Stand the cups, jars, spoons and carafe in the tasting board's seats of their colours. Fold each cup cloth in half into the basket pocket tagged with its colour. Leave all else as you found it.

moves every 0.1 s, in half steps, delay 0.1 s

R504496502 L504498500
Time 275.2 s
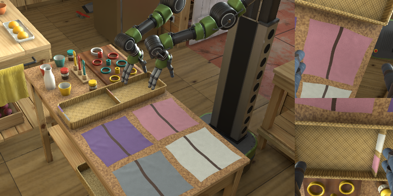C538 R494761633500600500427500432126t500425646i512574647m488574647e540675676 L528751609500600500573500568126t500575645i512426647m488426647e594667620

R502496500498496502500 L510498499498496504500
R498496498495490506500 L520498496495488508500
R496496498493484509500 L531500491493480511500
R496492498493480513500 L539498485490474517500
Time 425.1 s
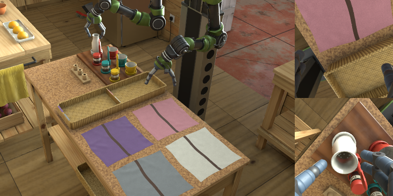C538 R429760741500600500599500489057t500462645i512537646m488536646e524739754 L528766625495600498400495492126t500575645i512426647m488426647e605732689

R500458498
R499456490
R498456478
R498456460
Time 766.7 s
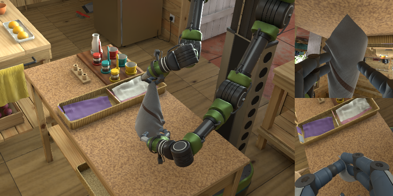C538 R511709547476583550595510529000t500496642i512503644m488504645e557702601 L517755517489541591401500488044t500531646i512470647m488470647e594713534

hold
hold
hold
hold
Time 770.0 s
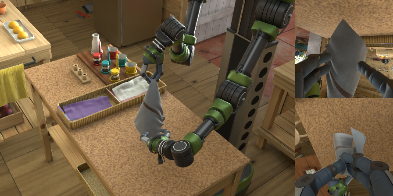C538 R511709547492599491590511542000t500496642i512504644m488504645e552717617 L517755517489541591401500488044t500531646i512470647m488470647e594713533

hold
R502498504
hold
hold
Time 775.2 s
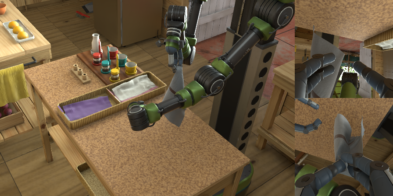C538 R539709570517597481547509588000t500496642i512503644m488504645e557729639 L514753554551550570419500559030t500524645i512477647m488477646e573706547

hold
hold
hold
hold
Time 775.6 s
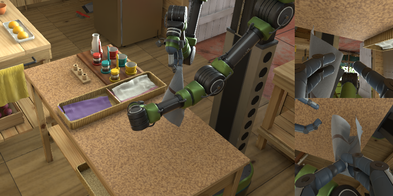C538 R539709570517597481547509588000t500496642i512503644m488504645e557729639 L514753554551550570419500559030t500524645i512477647m488477646e573706547

hold
hold
hold
hold
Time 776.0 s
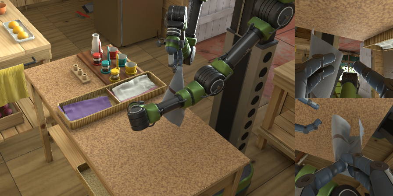C538 R539709570517597481547509588000t500496642i512503644m488504645e557729639 L514753554551550570419500559030t500524645i512477647m488477646e573706547

hold
hold
hold
hold
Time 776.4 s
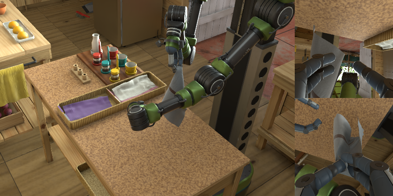C538 R539709570517597481547509588000t500496642i512503644m488504645e557729639 L514753554551550570419500559030t500524645i512477647m488477646e573706547

hold
hold
hold
hold
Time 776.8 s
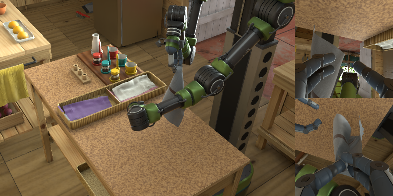C538 R539709570517597481547509588000t500496642i512503644m488504645e557729639 L514753554551550570419500559030t500524645i512477647m488477646e573706547

hold
hold
hold
hold
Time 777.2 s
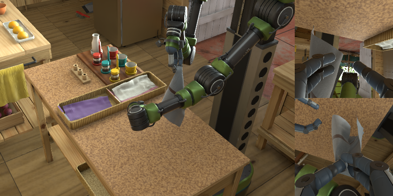C538 R539709570517597481547509588000t500496642i512503644m488504645e557729639 L514753554551550570419500559030t500524645i512477647m488477646e573706547

hold
R502498502501502506500
R502498502505506510500
R502498504507510517500
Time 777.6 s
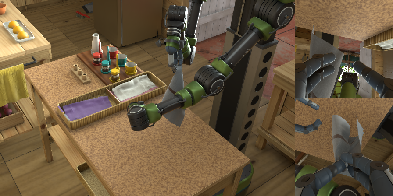C538 R539709570516597481548509587000t500496642i512503644m488504645e557729639 L514753554551550570419500559030t500524645i512477647m488477646e573706547

R502500504508514521500
R502500504508516523500
R502500504506516525500
R501498506506514523500
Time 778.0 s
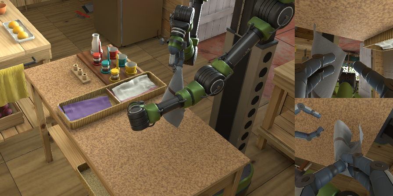C538 R539709571504599485553511584000t500496642i512503644m488504645e559729637 L514753554551550570419500559030t500524645i512477647m488477646e573706547

R501498506504512518500i500489495
R502498504503508512500
hold
hold
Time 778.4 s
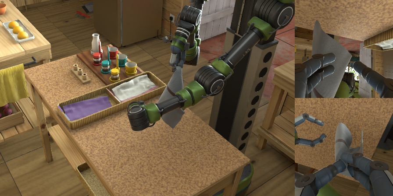C538 R539709571494599487557514581000t500496642i512503644m488504645e563729637 L514753554551550570419500559030t500524645i512477647m488477646e573706547

hold
hold
hold
hold
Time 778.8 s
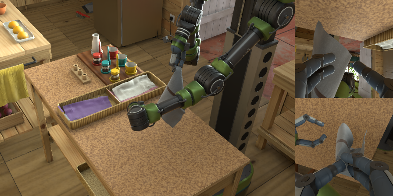C538 R539709571493599487557514581000t500496642i512503644m488504645e563729637 L514753554551550570419500559030t500524645i512477647m488477646e573706547

hold
hold
hold
hold
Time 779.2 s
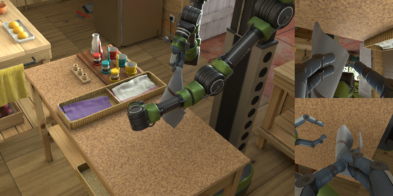C538 R539709571493599487557514581000t500496642i512503644m488504645e563729637 L514753554551550570419500559030t500524645i512477647m488477646e573706547

hold
hold
hold
hold
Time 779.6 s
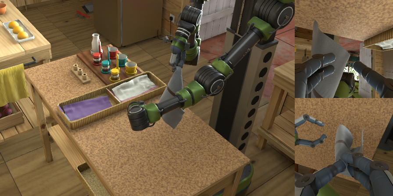C538 R539709571493599487557514581000t500496642i512503644m488504645e563729637 L514753554551550570419500559030t500524645i512477647m488477646e573706547

hold
hold
hold
hold
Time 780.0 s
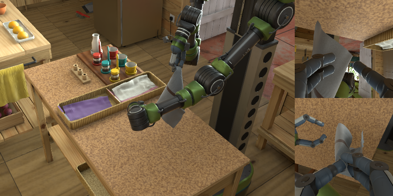C538 R539709571493599487557514581000t500496642i512503644m488504645e563729637 L514753554551550570419500559030t500524645i512477647m488477646e573706547

hold
hold
hold
hold
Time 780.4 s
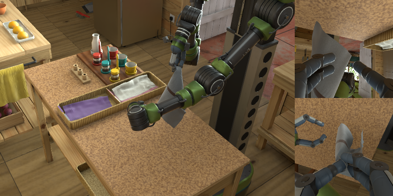C538 R539709571493599487557514581000t500496642i512503644m488504645e563729637 L514753554551550570419500559030t500524645i512477647m488477646e573706547

hold
hold
hold
hold
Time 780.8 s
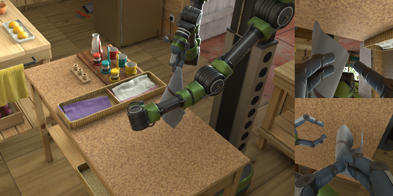C538 R539709571493599487557514581000t500496642i512503644m488504645e563729637 L514753554551550570419500559030t500524645i512477647m488477646e573706547

hold
hold
hold
hold
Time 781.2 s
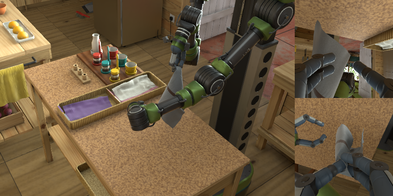C538 R539709571493599487557514581000t500496642i512503644m488504645e563729637 L514753554551550570419500559030t500524645i512477647m488477646e573706547

hold
hold
hold
hold
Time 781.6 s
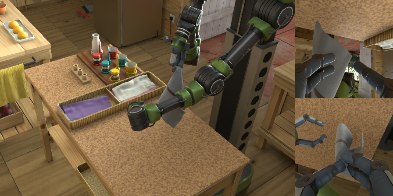C538 R539709571493599487557514581000t500496642i512503644m488504645e563729637 L514753554551550570419500559030t500524645i512477647m488477646e573706547

hold
hold
hold
hold
